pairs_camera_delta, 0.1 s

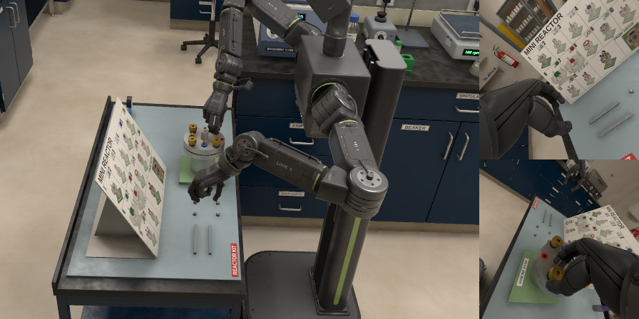R -73 -103 1844, -9 81 58, -36 51 -78, 31, tips 13 17 104, 20 61 106, 5 61 105, -8 34 55, -18 33 49. L -87 98 1489, -8 82 57, 100 4 8, 33, tips 12 -17 104, 20 -62 106, 5 -62 105, -8 -34 55, -18 -33 50. Base. Camera 1146, 8 -82 -57

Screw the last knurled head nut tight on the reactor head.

R: position x=+0 y=+0 z=+0 rotation rx=+0.7 ry=-6.5 rz=-4.6 grip=+1 thumb thumb_x=+0 thumb_y=+0 thumb_z=+0 index index_x=+0 index_y=+0 index_z=+0 middle middle_x=+0 middle_y=+0 middle_z=+0 ring ring_x=+0 ring_y=+0 ring_z=+0 little little_x=+0 little_y=+0 little_z=+0 | L: position x=+0 y=+0 z=+0 grip=-1 thumb thumb_x=+0 thumb_y=+0 thumb_z=+0 index index_x=+0 index_y=+0 index_z=+0 middle middle_x=+0 middle_y=+0 middle_z=+0 little little_x=+0 little_y=+0 little_z=+0 | base forward=+0 left=+0 turn_left=+0.0
